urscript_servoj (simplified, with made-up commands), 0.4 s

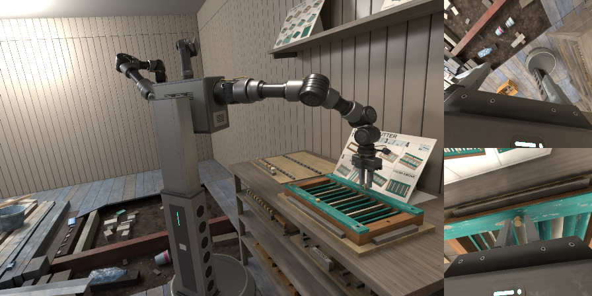R joints 88 98 -131 61 -51 19 -81, 140 -818 98, -1 0 -100, -64 -77 0, 26. L joints 2 129 7 122 -73 37 130, 335 492 468, 0 0 -100, 0 -100 0, 110. Torso joints 883. Base. Camera -1005 -881 560, 80 54 -24, 54 -84 -11
right: servoj([1.5397, 1.7115, -2.2935, 1.0647, -0.8936, 0.3397, -1.4050])
right: rq_move(194)
left: servoj([0.0310, 2.2582, 0.1305, 2.1367, -1.2804, 0.6498, 2.2686])
left: rq_move(0)
set_torso([0.883])
set_base([0.000, 0.000, 0.0000])

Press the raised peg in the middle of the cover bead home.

right: servoj([1.5261, 1.7402, -2.1884, 1.0774, -0.9809, 0.3011, -1.4508])
set_base([0.000, 0.000, 0.0003])
